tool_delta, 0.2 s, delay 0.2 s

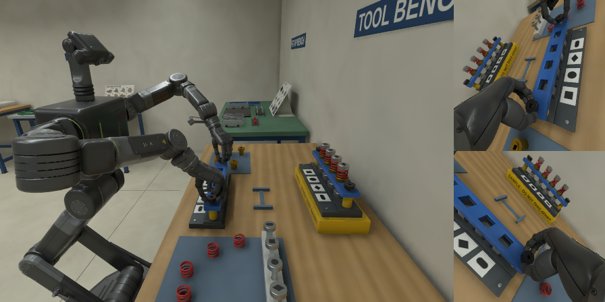R -66 414 696, 0 100 1, 98 0 18, 23, tips 15 28 124, 24 65 125, 6 66 125, -10 43 55, -22 42 51. L -41 413 1020, 0 100 1, -64 -1 77, 23, tips 15 -28 124, 23 -67 125, 6 -66 124, -10 -43 56, -22 -42 51. Base. Camera 1359, -1 35 94, 100 4 0

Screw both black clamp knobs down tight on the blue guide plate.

R500500502500499571485t504524492i498488496m500491497r500500500l500500500 L501500500500500567485t503477493i499512497m500508497r500500500l501501501 B500500500
